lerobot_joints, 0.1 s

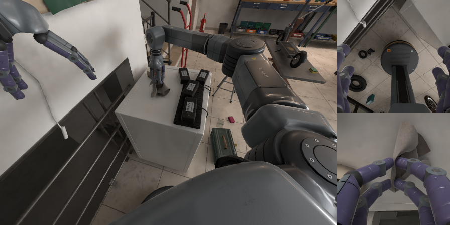R joints 93 41 -98 56 -85 86 60, 755 -300 930, 0 0 -100, -71 71 0, 0, tips 22 -8 177, 22 11 177, -22 7 176, -22 -11 176. L joints -26 147 44 96 -41 87 -51, 525 104 1216, 0 0 -100, 0 -100 0, 151, tips 22 88 176, 22 -88 176, -22 -88 176, -22 88 176. Torso joints 605. Head -28 50. Camera 118 -36 1422, 56 -30 -77, -47 -88 0
{"right_j1.pos": 92.5, "right_j2.pos": 41.2, "right_j3.pos": -98.0, "right_j4.pos": 56.3, "right_j5.pos": -85.1, "right_j6.pos": 85.9, "right_j7.pos": 59.7, "right_grip.pos": 0, "right_thumb_x.pos": 22.4, "right_thumb_y.pos": -7.7, "right_thumb_z.pos": 176.7, "right_index_x.pos": 22.1, "right_index_y.pos": 11.0, "right_index_z.pos": 176.7, "right_middle_x.pos": -22.1, "right_middle_y.pos": 7.4, "right_middle_z.pos": 176.1, "right_ring_x.pos": -22.1, "right_ring_y.pos": -10.7, "right_ring_z.pos": 175.7, "left_j1.pos": -26.1, "left_j2.pos": 146.6, "left_j3.pos": 43.7, "left_j4.pos": 96.1, "left_j5.pos": -41.5, "left_j6.pos": 86.8, "left_j7.pos": -50.7, "left_grip.pos": 100, "left_thumb_x.pos": 22.1, "left_thumb_y.pos": 87.6, "left_thumb_z.pos": 175.9, "left_index_x.pos": 22.1, "left_index_y.pos": -87.7, "left_index_z.pos": 175.8, "left_middle_x.pos": -22.1, "left_middle_y.pos": -87.7, "left_middle_z.pos": 175.8, "left_ring_x.pos": -22.1, "left_ring_y.pos": 87.7, "left_ring_z.pos": 175.8, "t1.pos": 605.5, "pan.pos": -28.2, "tilt.pos": 50.4}

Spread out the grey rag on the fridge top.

{"right_j1.pos": 92.2, "right_j2.pos": 41.3, "right_j3.pos": -98.0, "right_j4.pos": 55.9, "right_j5.pos": -85.2, "right_j6.pos": 85.4, "right_j7.pos": 59.3, "right_grip.pos": 0, "right_thumb_x.pos": 22.1, "right_thumb_y.pos": 10.9, "right_thumb_z.pos": 167.8, "right_index_x.pos": 22.1, "right_index_y.pos": -15.1, "right_index_z.pos": 163.7, "right_middle_x.pos": -22.1, "right_middle_y.pos": -16.3, "right_middle_z.pos": 163.4, "right_ring_x.pos": -22.1, "right_ring_y.pos": 13.0, "right_ring_z.pos": 163.9, "left_j1.pos": -26.1, "left_j2.pos": 146.6, "left_j3.pos": 43.7, "left_j4.pos": 96.1, "left_j5.pos": -41.5, "left_j6.pos": 86.8, "left_j7.pos": -50.7, "left_grip.pos": 100, "left_thumb_x.pos": 22.1, "left_thumb_y.pos": 87.6, "left_thumb_z.pos": 175.9, "left_index_x.pos": 22.1, "left_index_y.pos": -87.7, "left_index_z.pos": 175.8, "left_middle_x.pos": -22.1, "left_middle_y.pos": -87.7, "left_middle_z.pos": 175.8, "left_ring_x.pos": -22.1, "left_ring_y.pos": 87.7, "left_ring_z.pos": 175.8, "t1.pos": 605.5, "pan.pos": -28.2, "tilt.pos": 50.4}
